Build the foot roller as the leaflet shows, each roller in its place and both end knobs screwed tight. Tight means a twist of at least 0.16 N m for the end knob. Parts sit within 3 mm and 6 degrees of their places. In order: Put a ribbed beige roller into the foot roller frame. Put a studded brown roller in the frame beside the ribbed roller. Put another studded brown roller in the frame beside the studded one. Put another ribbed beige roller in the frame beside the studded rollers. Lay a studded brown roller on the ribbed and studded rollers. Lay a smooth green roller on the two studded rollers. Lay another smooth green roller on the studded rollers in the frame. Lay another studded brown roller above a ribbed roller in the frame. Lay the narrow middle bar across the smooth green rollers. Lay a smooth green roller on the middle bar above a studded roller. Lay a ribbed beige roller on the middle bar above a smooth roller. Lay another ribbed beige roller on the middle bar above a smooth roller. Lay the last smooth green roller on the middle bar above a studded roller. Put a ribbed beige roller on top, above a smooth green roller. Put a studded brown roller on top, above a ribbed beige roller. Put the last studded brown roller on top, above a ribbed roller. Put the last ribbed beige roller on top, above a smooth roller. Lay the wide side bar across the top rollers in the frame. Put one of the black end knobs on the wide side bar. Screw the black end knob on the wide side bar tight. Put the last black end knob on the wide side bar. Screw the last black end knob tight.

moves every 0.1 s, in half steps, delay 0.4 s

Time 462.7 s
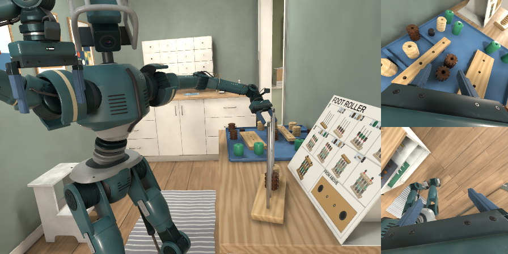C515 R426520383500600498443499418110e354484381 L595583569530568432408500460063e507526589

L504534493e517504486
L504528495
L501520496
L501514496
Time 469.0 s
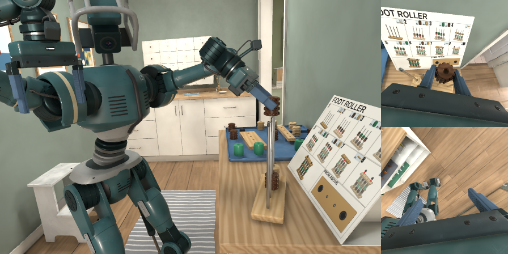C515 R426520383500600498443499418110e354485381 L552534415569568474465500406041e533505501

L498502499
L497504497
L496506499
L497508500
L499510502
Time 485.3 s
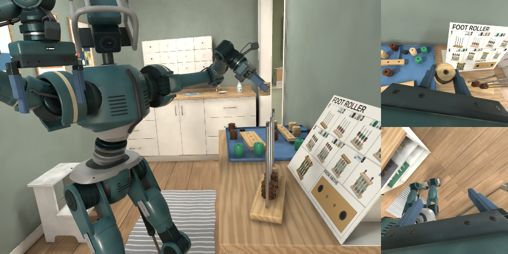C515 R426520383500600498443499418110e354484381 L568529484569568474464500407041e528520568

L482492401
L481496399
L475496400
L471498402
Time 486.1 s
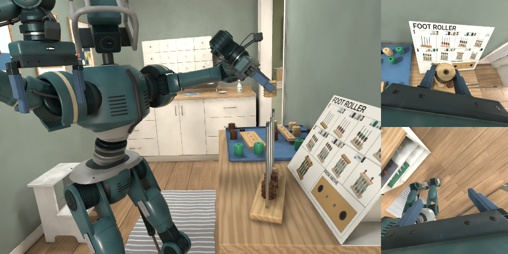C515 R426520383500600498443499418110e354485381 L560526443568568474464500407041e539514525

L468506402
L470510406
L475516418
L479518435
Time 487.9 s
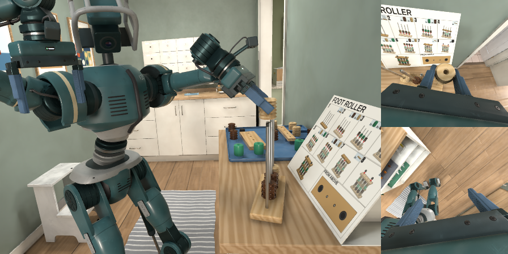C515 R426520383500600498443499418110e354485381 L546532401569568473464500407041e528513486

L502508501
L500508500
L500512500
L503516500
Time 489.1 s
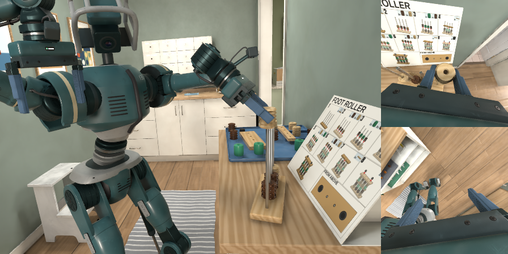C515 R426520383500600498443499418110e354485381 L546537401569568473464500407041e528516487

L502510501
L504524501
L503538503
L503546503
L502550504
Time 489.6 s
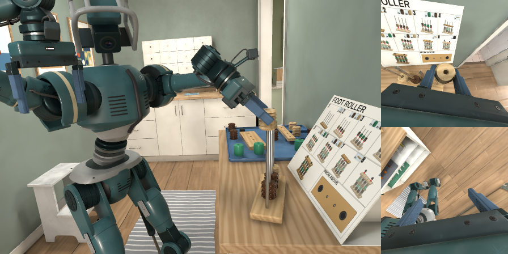C515 R426520383500600498443499418110e354485381 L546538401568568473464500407041e529516487

L502550504
L500550503
L497550500
L497550500
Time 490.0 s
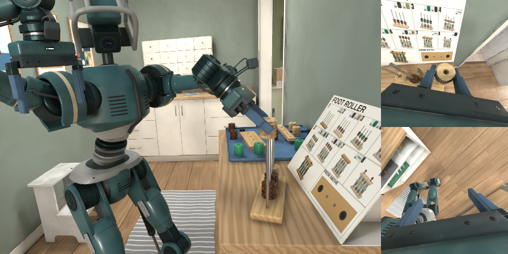C515 R426520383500600498443499418110e354485381 L547547401568568473464500407041e529521487

L497550500
L499550502
L499550502
L498550499
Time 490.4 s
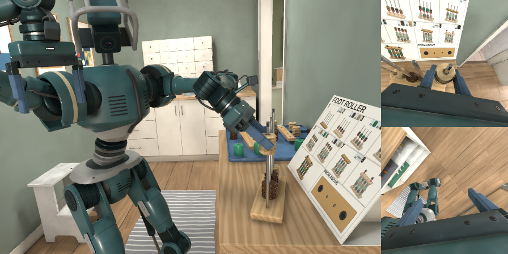C515 R426520383500600498443499418110e354485381 L547555401569568474464500407041e530525488

L498548499
L498548499
L498548499e497516497
L500550500
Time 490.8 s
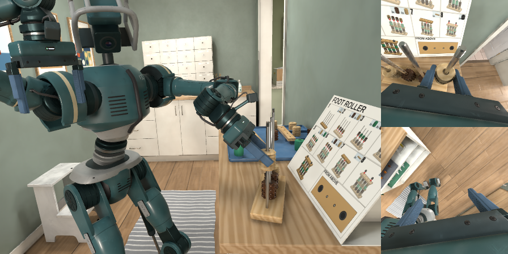C515 R426520383500600498443499418110e354485381 L546567401569568474464500407041e529532488

L500548503
L500548503
L500546500
L500538497
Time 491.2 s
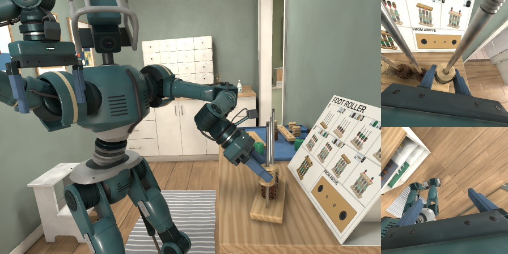C515 R426520383500600498443499418110e354485381 L546578401569568474464500407041e529536487

L500532497
L500522500
L500516500
L500508500
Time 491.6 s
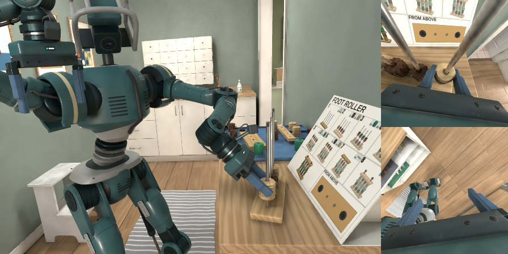C515 R426520383500600498443499418110e354485381 L546588401569568474464500407041e527541487

L500504500
hold
hold
L500500500500500500514
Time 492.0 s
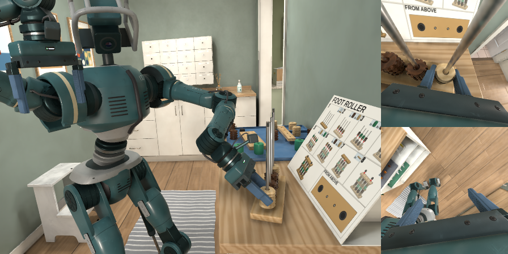C515 R426520383500600498443499418110e354485381 L547592401569568474464500407041e527542487

L500500500500500500506
hold
hold
hold
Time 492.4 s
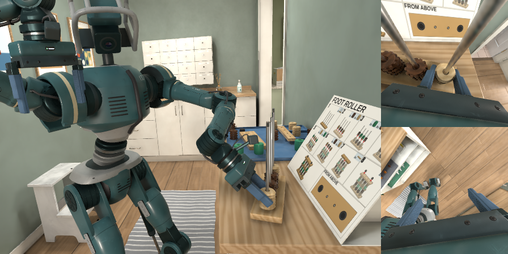C515 R426520383500600498443499418110e354485381 L547592401569568474464500407044e527543487

L493496502
L485492505
L472484511
L463480516
L456478518
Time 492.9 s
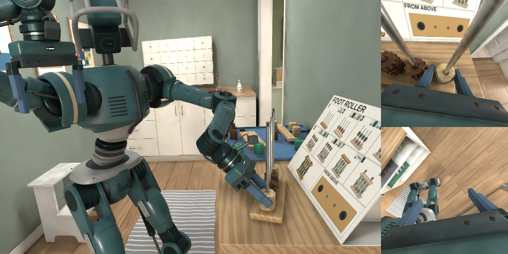C515 R426520383500600498443499418110e354485381 L546592401569568474464500407047e527543487

L459480517
L475488510
L492496503
hold
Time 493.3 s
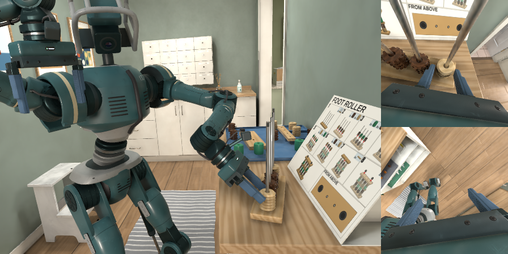C515 R426520383500600498443499418110e354485381 L540589404569568473464500407047e528541488

hold
L500488516500500500516
L499472536
L503460561
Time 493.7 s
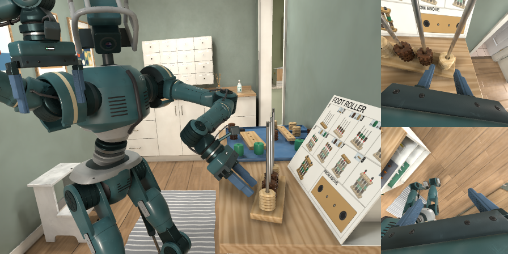C515 R426520383500600498443499418110e354485381 L536587406569568473464500407047e528541488

L508458577500502500500
L513466587
L517474588500502500500
L520478591500504500500e524478592
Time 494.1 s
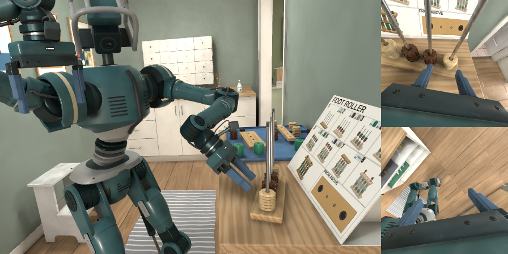C515 R426520383500600498443499418110e354485381 L536582413569568473464500407063e531539494

L522478595
L525482595503504500500
L530486591503504500500
L533490591502504501500
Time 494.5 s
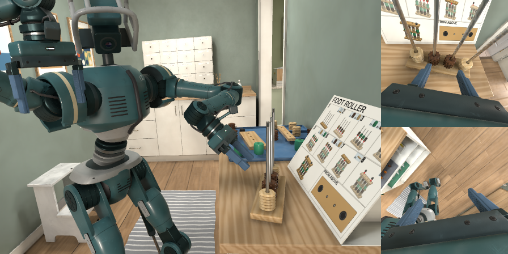C515 R426520383500600499443499418110e354485381 L539575431568567471462499408063e538535512

L533494594500504500500
L531496590500504500500e475482618
L533494588500504500500
L536494591500506500500
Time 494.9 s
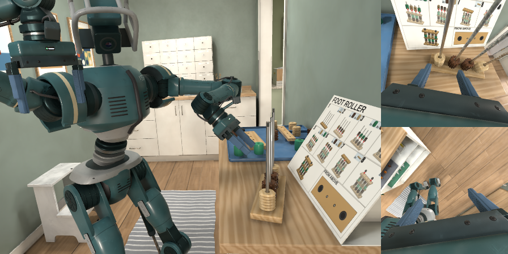C515 R426520383500600499443499418110e354485381 L544572448567568470459500409063e540533529

L534498592
L537496595500504500500
L536498594500506500500
L536502594500506500500
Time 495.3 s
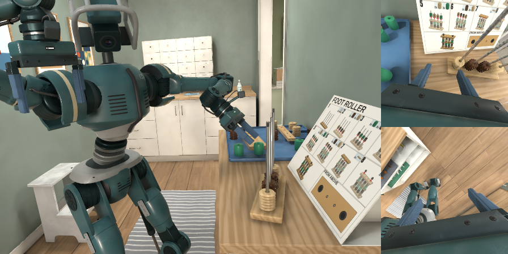C515 R426520383500600498443499418110e354484381 L552571469566568467455500410063e532529560

L536506591500504500500
L538506591500504500500e419490565
L538504591500504500500e421492556
L537498589500504500500e426492544
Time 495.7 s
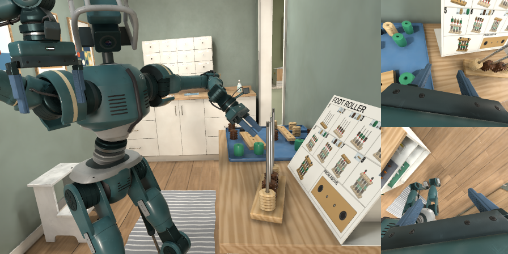C515 R426520383500600498443499418110e354484381 L560571489564568464452499412063e516526582

L538496588500506500500e435490534
L541498588
L542502586501504498500
L543506589501506498500
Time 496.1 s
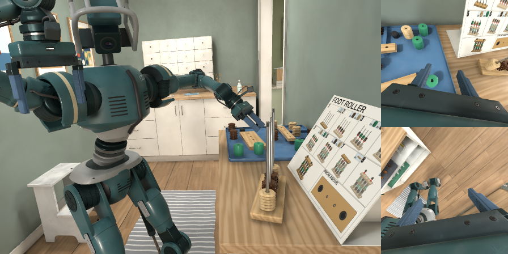C515 R426520383500600498443499418110e354485381 L568571508563568462449499414063e500523594

L543510589500506500500
L543510589500504500500e481498507
L541512588502504501500e489506504
L541518585501506498500e496508502
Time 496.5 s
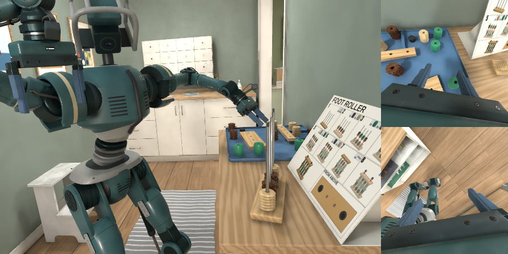C515 R426520383500600498443499418110e354485381 L576572526562568460446500416063e490521599

L539526581501506498500e503512500
L538530566500504500500e514516496
L535534551
L528532529502502501500
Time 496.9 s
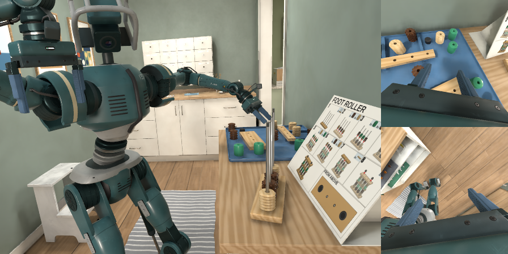C515 R426520383500600498443499418110e354485381 L585575544560568458443500418063e487521600

L521526513501502498500
L510516503
hold
L500500500
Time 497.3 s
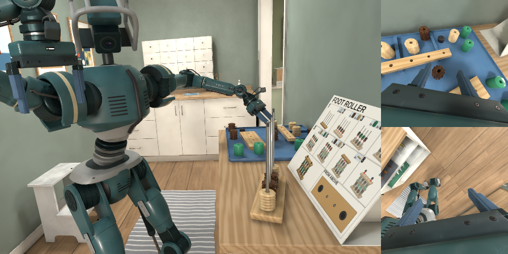C515 R426520383500600498443499418110e354485381 L593581555559568457441499419063e491524599

hold
L500502500500500500503
L501508498
L503516497500500500494
L504526495
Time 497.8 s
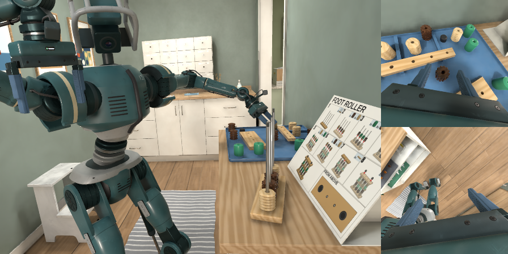C515 R426520383500600498443499418110e354485381 L594583556560568456441500419063e492524598

L505534494
L508536494
L508536497
L504532498
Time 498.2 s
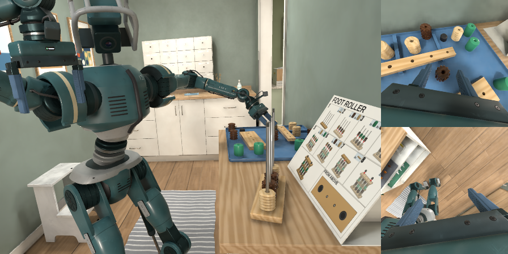C515 R426520383500600498443499418110e354485381 L595586555559568456441500419060e493525597

L503524500
L504516498
L504510498
hold
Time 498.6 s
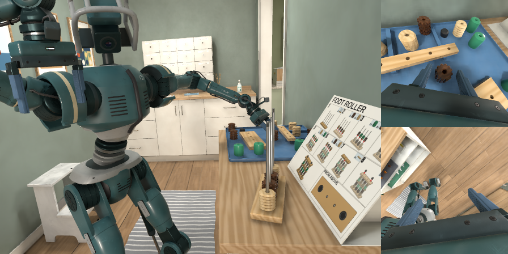C515 R426520383500600498443499418110e354485381 L596593554560567456441500419060e497525596

hold
hold
L498500499500500500460
L500500500500500500460
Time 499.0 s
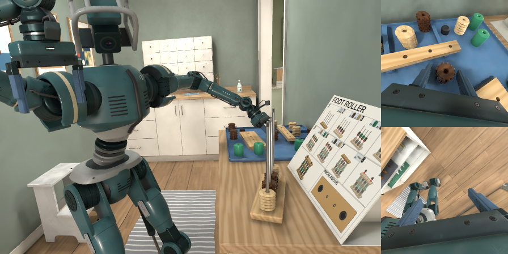C515 R426520383500600498443499418110e354485381 L597596554559568456441500419060e499526595

L500500500500500500460
L500500500500500500460
L500500500500500500490
L500500500500500500490
L500500500500500500490
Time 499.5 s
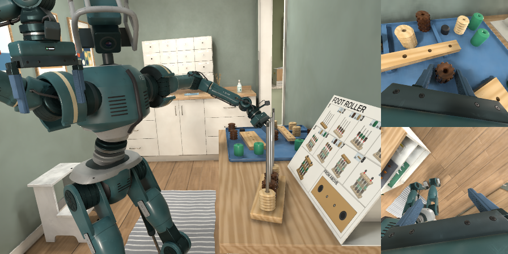C515 R426520383500600498443499418110e354485381 L597596554560567457441500419043e499526595

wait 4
L500486500
L498470499
L495452493
L493438484
L488424474500498500500e475490510
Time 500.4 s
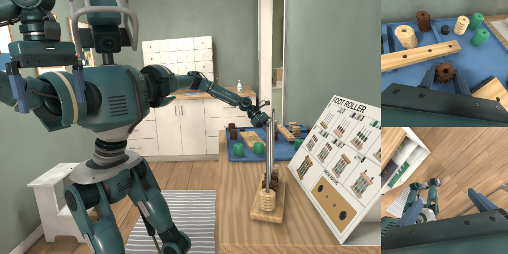C515 R426520383500600498443499418110e354485381 L597596554560568456441500419041e498526595

L483416464500496500500e475492510
L479416453500496500500e479492509
L477420444499496502500
L474426438499496502500
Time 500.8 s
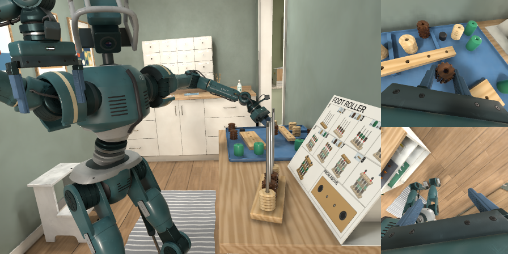C515 R426520383500600498443499418110e354485381 L596587552560568457441500419041e495524596

L469428434500496500500
L468430433500494500500
L469434429500494500500
L471436423499494502500
